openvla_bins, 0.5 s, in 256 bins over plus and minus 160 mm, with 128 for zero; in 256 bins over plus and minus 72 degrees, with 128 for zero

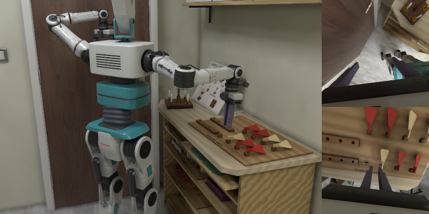R 324 83 1609, -7 96 27, 34 28 -90, 20. L -357 -329 2123, 1 96 29, 83 15 -53, 128. Base. Camera 1492, -1 -96 -29

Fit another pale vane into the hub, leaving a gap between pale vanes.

135 147 112 128 127 128 41 128 128 128 128 128 128 255 128 128 128
